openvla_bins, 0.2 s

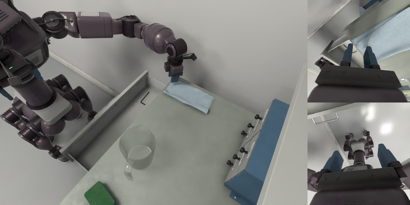R -428 -58 578, 1 59 81, -59 65 -47, 94. L 100 -130 898, 0 59 81, 22 79 -58, 32. Camera 1565, -1 -59 -81

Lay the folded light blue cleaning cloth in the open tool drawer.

128 128 128 128 128 128 255 128 130 126 128 119 115 86
